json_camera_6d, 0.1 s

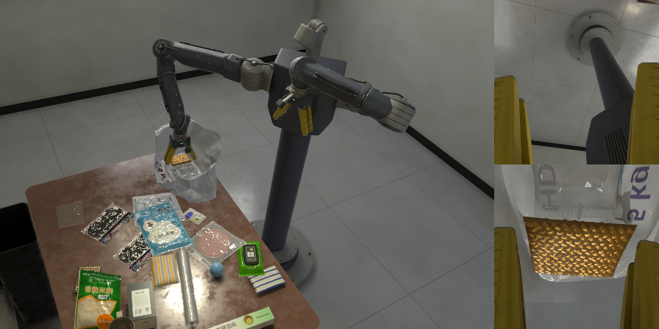R -334 -22 2156, -9 75 66, -91 21 -37, 110. L 171 -150 1645, -10 75 66, -75 -49 45, 110. Camera 1456, 9 -75 -66
{"right": {"position": [-0.334, -0.022, 2.156], "rotation": [0.410, 0.629, -0.660, -0.907, 0.206, -0.367], "gripper": 0.110}, "left": {"position": [0.171, -0.150, 1.645], "rotation": [-0.657, 0.450, -0.605, -0.748, -0.490, 0.448], "gripper": 0.110}}

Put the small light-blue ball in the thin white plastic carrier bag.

{"right": {"position": [-0.332, -0.033, 2.144], "rotation": [0.410, 0.629, -0.660, -0.907, 0.206, -0.367], "gripper": 0.110}, "left": {"position": [0.171, -0.150, 1.645], "rotation": [-0.657, 0.449, -0.605, -0.748, -0.490, 0.448], "gripper": 0.110}}
